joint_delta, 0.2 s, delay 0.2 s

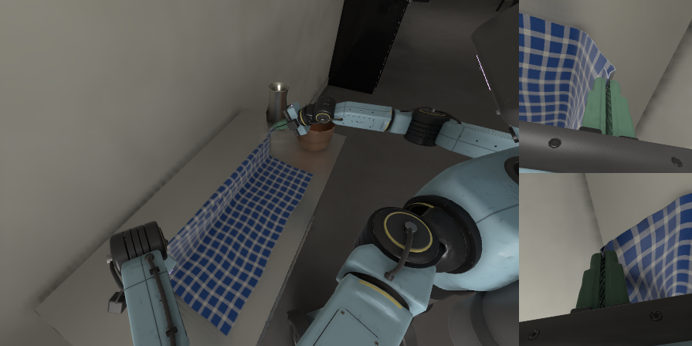R joints 76 -10 -80 47 -124 36 -71, 635 195 197, 58 58 -58, -41 -41 -82, 3. L joints 90 125 -91 112 81 -66 -57, 212 665 203, 34 23 -91, 64 66 40, 3. Torso joints 401. Camera -74 482 743, 65 -20 -73, -30 -96 -1

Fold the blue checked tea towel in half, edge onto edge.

R496515487531519560505498 L482509473515508499510501
